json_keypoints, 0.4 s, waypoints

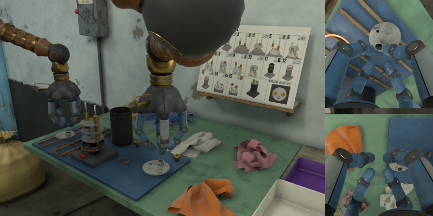R 510 -326 170, 0 0 -100, 71 71 0, 30, tips 0 -25 179, 24 0 179, -1 25 179, -25 0 179. L 559 219 89, 0 0 -100, 3 100 0, 30, tips 0 25 179, 25 0 179, 0 -25 179, -25 0 178. Base. Camera -64 -776 540, 74 58 -33, 61 -79 0
{"right": {"points": [509.7, -326.1, 290.0, 492.2, -343.4, 170.0, 527.4, -308.0, 170.1], "thumb": [0.0, -24.6, 178.6], "index": [24.4, 0.1, 178.6], "middle": [-0.6, 24.9, 178.6], "ring": [-24.6, -0.4, 178.6]}, "left": {"points": [559.1, 219.1, 208.7, 559.9, 244.0, 88.7, 558.2, 193.9, 88.8], "thumb": [0.0, 24.6, 178.7], "index": [24.9, -0.3, 178.6], "middle": [-0.2, -25.1, 178.5], "ring": [-24.8, 0.0, 178.4]}, "base": [0.0, 0.0, 0.000]}

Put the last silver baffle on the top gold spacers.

{"right": {"points": [509.7, -326.0, 290.0, 492.2, -343.3, 169.9, 527.4, -307.9, 170.1], "index": [24.5, 0.0, 178.6], "middle": [-0.6, 25.7, 178.2], "ring": [-24.7, -0.4, 178.6]}, "left": {"points": [556.7, 220.0, 161.2, 557.4, 244.9, 41.2, 555.3, 194.8, 41.3], "index": [25.0, -0.3, 178.5], "middle": [-0.2, -25.2, 178.5], "ring": [-25.0, 0.0, 178.4]}}
